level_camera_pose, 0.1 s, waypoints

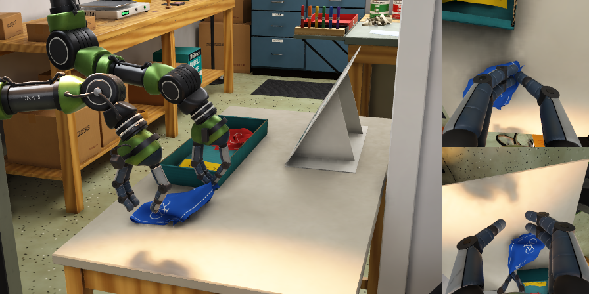R -163 518 1127, 0 100 0, -92 0 38, 32, tips 0 -25 146, 12 24 147, -12 24 147. L -31 558 1353, 0 100 0, 95 0 -31, 0, tips 0 7 147, 12 -4 147, -12 -5 148. Base. Camera 621, 0 34 94, 100 1 0
R459630532500600500408500538032t500500500i500500500m500500500 L492639588500600500595500469000t500500500i500500500m500500500 B500500500

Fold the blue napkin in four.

R459630532500600500408500539033i500501500 L499639591499600501597501474000t500490495i500508497m500508496
